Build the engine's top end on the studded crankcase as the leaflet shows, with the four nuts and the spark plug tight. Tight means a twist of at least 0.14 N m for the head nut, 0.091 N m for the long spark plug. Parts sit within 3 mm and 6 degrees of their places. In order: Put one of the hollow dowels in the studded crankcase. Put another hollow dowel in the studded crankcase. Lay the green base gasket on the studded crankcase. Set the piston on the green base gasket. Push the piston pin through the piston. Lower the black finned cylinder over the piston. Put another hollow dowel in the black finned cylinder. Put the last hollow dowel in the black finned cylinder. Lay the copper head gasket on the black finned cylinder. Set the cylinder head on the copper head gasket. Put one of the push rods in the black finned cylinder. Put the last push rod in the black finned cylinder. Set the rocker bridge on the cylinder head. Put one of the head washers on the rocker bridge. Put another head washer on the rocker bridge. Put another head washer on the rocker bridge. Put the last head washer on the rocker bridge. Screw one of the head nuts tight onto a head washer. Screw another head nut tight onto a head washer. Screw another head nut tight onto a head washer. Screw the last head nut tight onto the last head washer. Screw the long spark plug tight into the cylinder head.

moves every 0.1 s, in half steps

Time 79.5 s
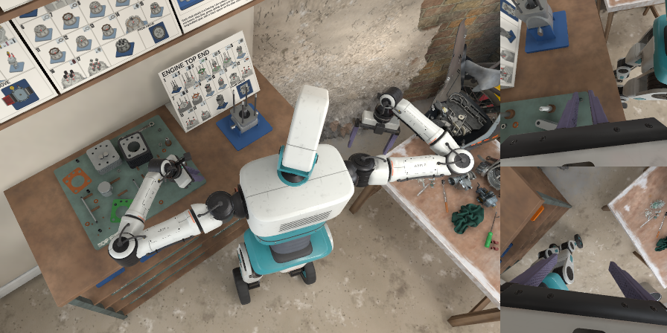C563 R625826432496598479598500479128e678773390 L458849412541586529558499418024e415784319

L494494517496502499500
L495516511
L500530502
L500534500
L500532500
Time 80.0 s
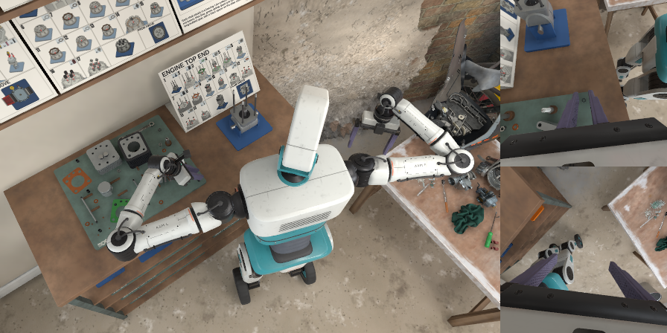C563 R625826432496598479598500479128e678773390 L458853415542587527557498418024e413783323

L500520500
L500506500
hold
hold
L496516501502500500500
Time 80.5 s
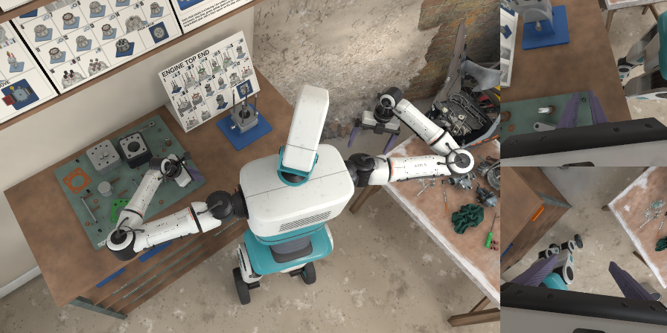C563 R625826432496598479598500479128e678773390 L458855415542587527557498418024e413783323

L493530502
L493530502502500500500
L498522500
L500516498
L500512500
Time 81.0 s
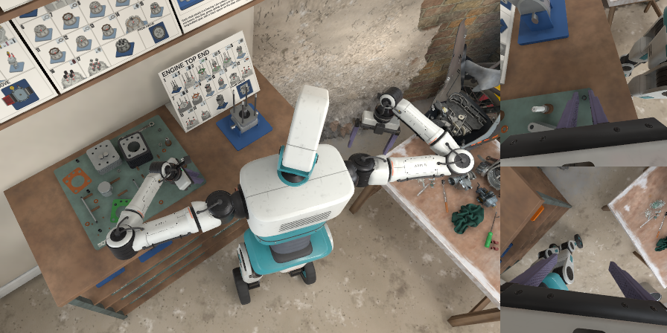C563 R625826432496598479598500479128e678773390 L457862415542586528557499418024e413783324

hold
hold
L500500500500500500476
hold
hold
hold
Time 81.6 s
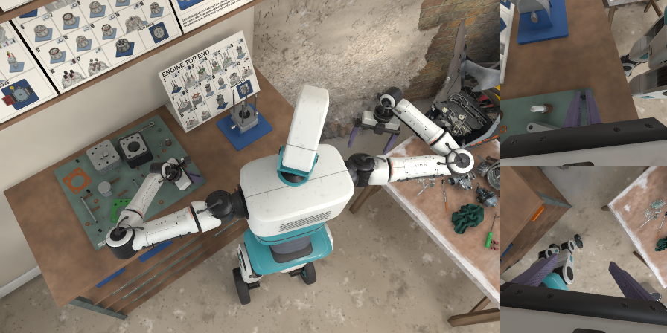C563 R625826432496598479598500479128e678773390 L457862415542586528557499418010e413783324

hold
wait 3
L500470500e506508491
L500438502
L501420502
L506416508500500500500
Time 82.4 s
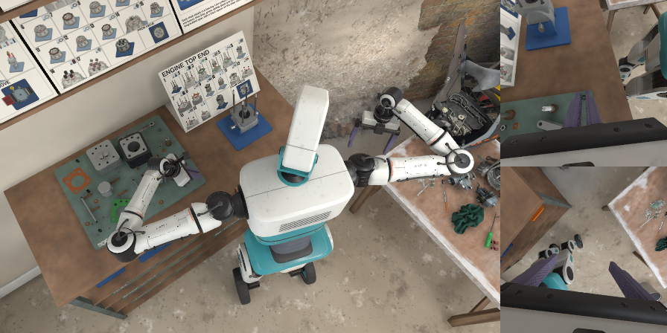C563 R625826432496598479598500479128e678773390 L457851415542586528557499418010e414784322

L515416522504500501500
L526416537508502502500
L536420552512500503500
L544426563516500504500
L549430566514500503500
